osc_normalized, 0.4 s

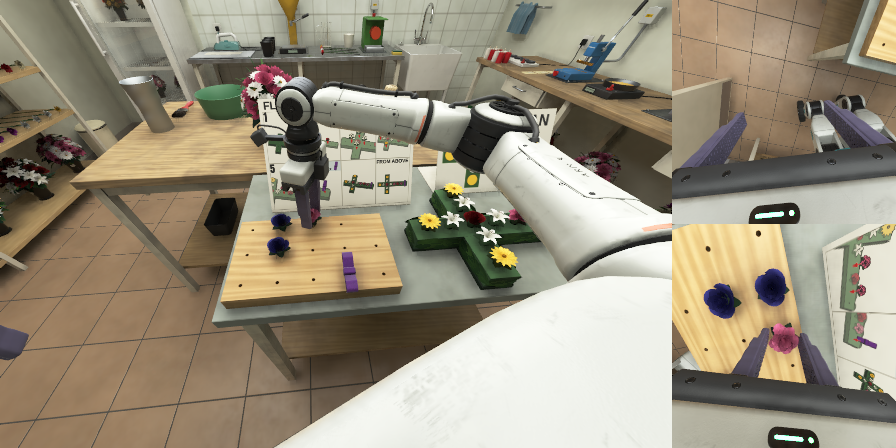R 527 -154 39, 0 0 -100, 73 -68 0, 48. L 352 308 175, 0 0 -100, 0 -100 0, 128. Base. Head -26 46. Camera 142 -35 427, 62 -30 -73, -44 -90 0

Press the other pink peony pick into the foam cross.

[-0.077, -0.167, 0.444, 0.000, 0.000, 0.000, 0.39, 0.000, 0.000, 0.000, 0.000, 0.000, 0.000, -1.00, 0.000, 0.000, 0.000, 0.000, 0.000]
